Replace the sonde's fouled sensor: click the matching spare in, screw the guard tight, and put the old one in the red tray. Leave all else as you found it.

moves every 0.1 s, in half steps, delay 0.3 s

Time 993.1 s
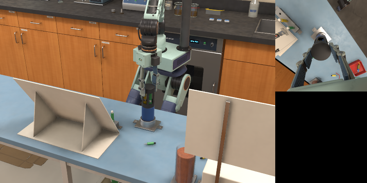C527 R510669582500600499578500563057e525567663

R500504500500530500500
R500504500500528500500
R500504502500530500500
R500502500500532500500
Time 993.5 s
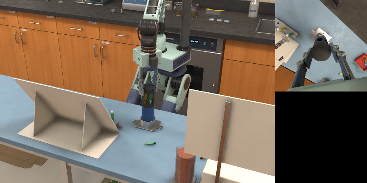C527 R510669582500600499589500546057e526567662

R500502500500526500500
R500502500500514500500
hold
hold
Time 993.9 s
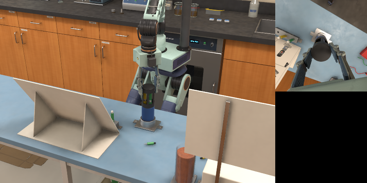C527 R509670582500600499596500528057e527568662

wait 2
R500502500500506500500
R500502500500512500500
R500502500500516500500
R500502498500516500500
R500502498500516500500
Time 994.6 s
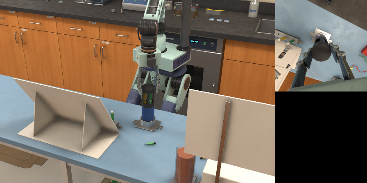C527 R509670582500600499597500525057e527568662

R500502500500516500500
R500502502500516500500
R500502502502516500500
R500502500502518500500
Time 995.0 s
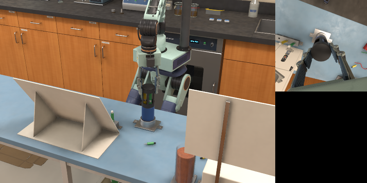C527 R510670582500600499599500514056e528568662

R500502500500518500500
R500502500500516500500
R500502498
hold
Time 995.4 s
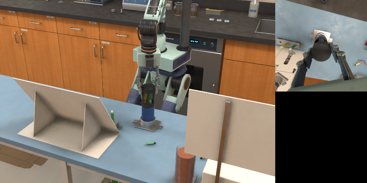C527 R510670582500600500600500505056e529568662

hold
R500502498500504500524
hold
hold
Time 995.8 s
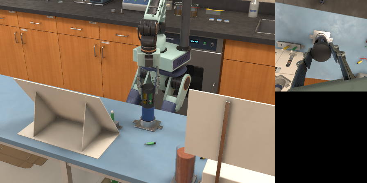C527 R510670583500600500600500500056e529568662

hold
hold
hold
hold
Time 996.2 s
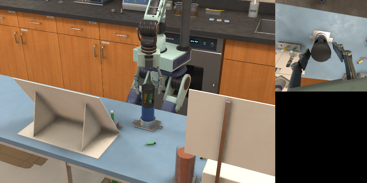C527 R510670582500600500600500499080e529568662

hold
R500484500500500500509
R500468498500500500518
R500456500
R500448500500500500518
R500440500
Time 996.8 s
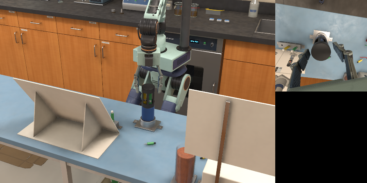C527 R510668582500600500600500498085e529568662

R500436502500500500513
R500434508
R502432515500500500513
R505436522
